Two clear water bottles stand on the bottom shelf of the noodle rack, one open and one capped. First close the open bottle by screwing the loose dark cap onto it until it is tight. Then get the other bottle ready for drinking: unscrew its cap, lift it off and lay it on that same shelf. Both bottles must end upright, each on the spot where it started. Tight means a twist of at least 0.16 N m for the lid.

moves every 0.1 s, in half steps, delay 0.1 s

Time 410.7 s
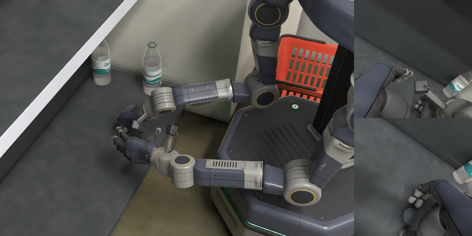C544 R473798538500600500418500557051t514514625i524579626m506579625r490540566l479539559e573745539 L481761507494534594600500507096t515512623i521394624m504394625r487393622l472396602e587742448

Ri500495500
Rt500505500i500494500m500495500
Rt500505500i500494500
Ri500494500m500495500
Rt500505500i500494500m500495501
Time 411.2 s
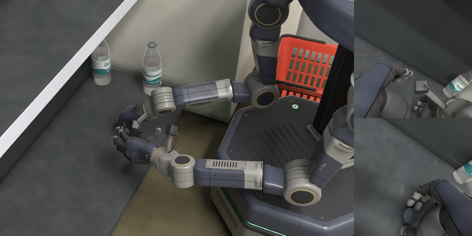C544 R473798538500600500418500557036t515520625i524570626m506571625r490540566l479539559e573745539 L481761507494534594600500507096t515512623i521394624m504394625r487393622l472396602e587742448

Rt500506499i500494499m500496500
Rt500506500i500494500m500495500
Rt500506500i500494500m500494500
Rt500501500i500501500
Rt500504499i500498499m500499499
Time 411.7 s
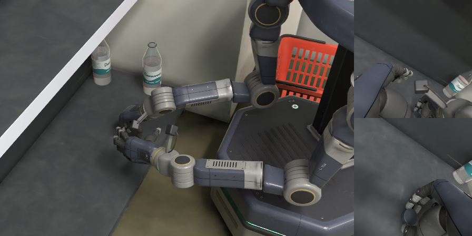C544 R473798538500600500418500557025t515524625i524564626m506564626r490540566l479539559e573745539 L481761507494534594600500507096t515512623i521394624m504394625r487393622l472396602e587742448

Rt501519495i498490497m500493497r500500498l500500499
Rt503533489i497483495m500487494r500500497l500500497
Rt504540484i497480493m499483492l501500497
Rt505538484m499483492r500500497
Rt505538484i497479492m499482492r500500497l501501498
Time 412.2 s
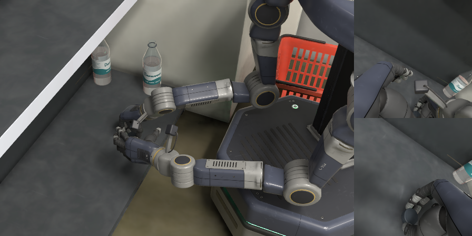C544 R473798538500600500418500557021t514527624i524562626m506564625r490540563l479539557e573745539 L481761507494534594600500507096t515512623i521394624m504394625r487393622l472396602e587742448

Rl501501498
R500492500t504533487i496482493m500484493r500500497l500500498 L499504508
R502478499t504530489i495484494m500486494r500500497l500500498 L497512524
R501452502500498500500t504528489i496485494m500487494l500500498 L496516542
R503428508t504527491i497485495m500488495r500501497l500501498 L495518555
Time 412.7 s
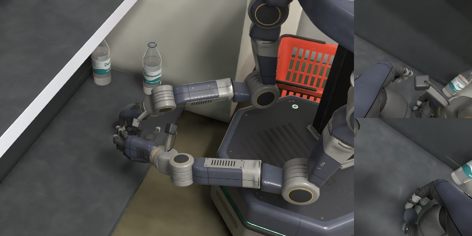C544 R474795538500600500418500557021t515527625i524562626m505564625r490540559l479540554e573745539 L481763511494534594600500507096t515512623i521394624m504394625r487393622l472396602e587742449

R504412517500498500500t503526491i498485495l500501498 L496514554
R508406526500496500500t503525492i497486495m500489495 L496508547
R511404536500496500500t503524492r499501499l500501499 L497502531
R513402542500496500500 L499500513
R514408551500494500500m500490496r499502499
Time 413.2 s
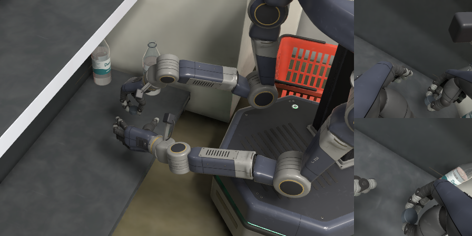C544 R476767546499600500416499554022t515526624i525563626m505563625r490541556l478542551e571745539 L479766523494534594600500507096t515512623i521394624m504394625r487393622l472396602e582740453

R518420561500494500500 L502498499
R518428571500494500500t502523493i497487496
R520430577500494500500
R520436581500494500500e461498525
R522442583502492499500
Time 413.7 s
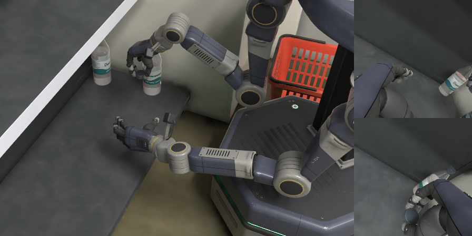C544 R481748565499600499413499549022t515526624i524562626m505564625r490543556l478542551e564745542 L480766522494534594600500507096t515512623i521394624m504394625r487393622l472396602e583740453

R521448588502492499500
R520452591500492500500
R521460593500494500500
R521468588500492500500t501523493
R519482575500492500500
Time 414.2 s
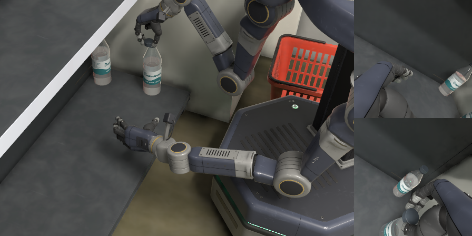C544 R486737588499600500410500543022t515526624i524562626m505564625r490543556l478542551e554743551 L480766522494534594600500507096t515512623i521394624m504394625r487393622l472396602e583740453

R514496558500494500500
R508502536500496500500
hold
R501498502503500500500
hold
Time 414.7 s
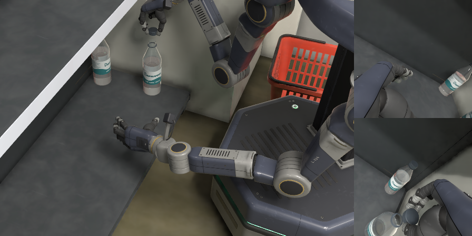C544 R488736599499600500408500539022t514526624i524562626m505564625r490543556l478542551e551741557 L480766522494534594600500507096t515512623i521394624m504394625r487393622l472396602e583740453

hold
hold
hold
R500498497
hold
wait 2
